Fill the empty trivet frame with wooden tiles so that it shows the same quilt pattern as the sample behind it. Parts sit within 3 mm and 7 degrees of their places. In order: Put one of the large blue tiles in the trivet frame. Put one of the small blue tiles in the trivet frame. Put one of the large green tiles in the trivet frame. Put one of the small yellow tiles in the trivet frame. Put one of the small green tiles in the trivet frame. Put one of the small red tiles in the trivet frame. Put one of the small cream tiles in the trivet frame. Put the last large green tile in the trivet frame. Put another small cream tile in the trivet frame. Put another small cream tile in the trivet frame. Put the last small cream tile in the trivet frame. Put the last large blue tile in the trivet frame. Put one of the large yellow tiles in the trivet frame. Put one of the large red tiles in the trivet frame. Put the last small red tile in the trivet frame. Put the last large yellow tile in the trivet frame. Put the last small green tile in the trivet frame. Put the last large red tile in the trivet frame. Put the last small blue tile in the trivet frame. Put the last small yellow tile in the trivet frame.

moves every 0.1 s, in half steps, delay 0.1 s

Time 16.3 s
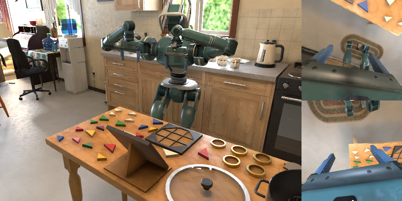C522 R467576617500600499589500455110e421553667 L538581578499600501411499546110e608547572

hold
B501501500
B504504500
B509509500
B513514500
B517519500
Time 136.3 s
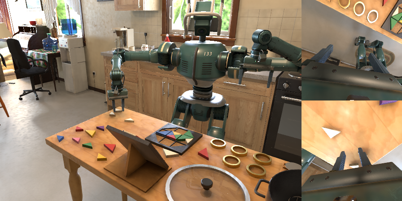C522 R450639559500600500406500467040e447568632 L622582503499600501411499546110e687560514

R447512536500472500500
R460520527500478500500
R475524517500484500500
R488526508
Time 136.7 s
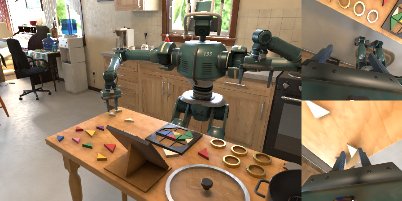C522 R440642566500600500414500450040e450568639 L622582503499600501411499546110e687560514

R496526501
R499520498
R500514500
hold
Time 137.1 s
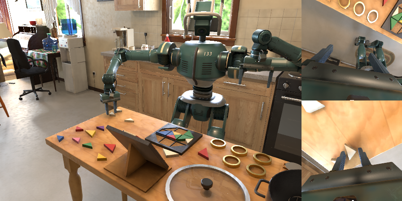C522 R439647566500600500415500448040e449568638 L622582503499600501411499546110e687560514

R500502500
hold
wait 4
R500500500500500500497
hold
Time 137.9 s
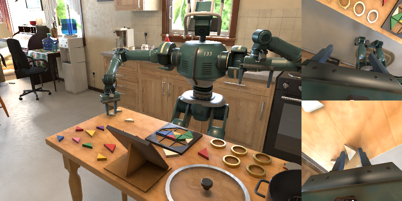C522 R439647567500600500415500448040e449569638 L622582503499600501411499546110e687560514

R500500500500500500497
hold
R500500500500500500497
hold
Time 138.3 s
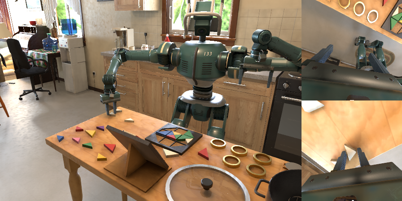C522 R439647567500600500415500448032e449569638 L622582503499600501411499546110e687560514

R500500500500500500497
hold
R500500500500500500497
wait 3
R500482500
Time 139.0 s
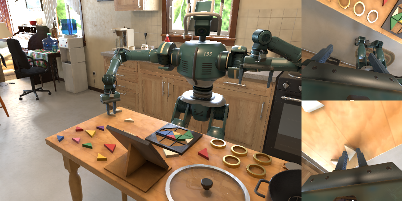C522 R439647567500600500415500448029e449569638 L622582503499600501411499546110e687560514

R503464500
R512460495500498500500
R524466487
R540478479500496500500
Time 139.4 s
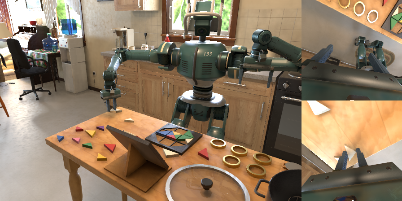C522 R440640566500600500415500447029e450568639 L622582503499600501411499546110e687560514

R556488472500494500500
R572496466500492500500
R582500460502490499500e483502451
R584500456502490499500
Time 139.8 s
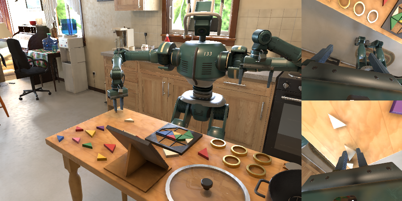C522 R454638559499600500418500443029e448568635 L622582503499600501411499546110e687560514

R582498454500492500500
R585500457500492500500
R585500457500490500500e491502423
R587500456500490500500
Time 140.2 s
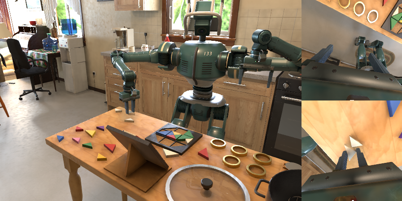C522 R472638549499600501422500438029e445570621 L622582503499600501411499546110e687560514

R587500453500492500500
R585500455499492498500
R584502456499490498500
R584502456500490500500
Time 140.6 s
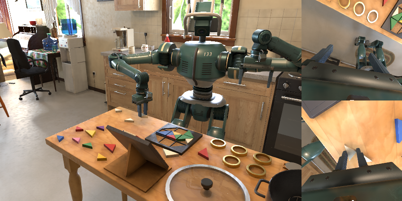C522 R490638539499600500426500433029e445571601 L621582503499600501411499546110e687560514

R585500455500490500500e528504404
R587498456499492498500
R585500457499492498500
R584502459500490500500
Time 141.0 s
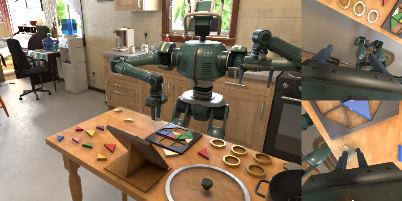C522 R509638530499600500431500428029e451572581 L622582503499600501411499546110e687560514

R584500459500490500500
R585498457499492498500
R585500457499492498500
R576504463500492500500e561500436
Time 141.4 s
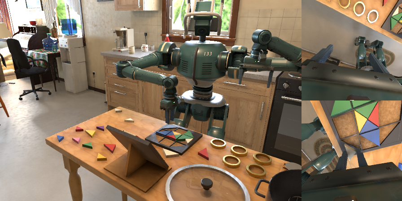C522 R527638520499600500436500423029e462575562 L622582503499600501411499546110e687560514

R565506467500492500500
R549508473
R532512482499496498500
R515514490
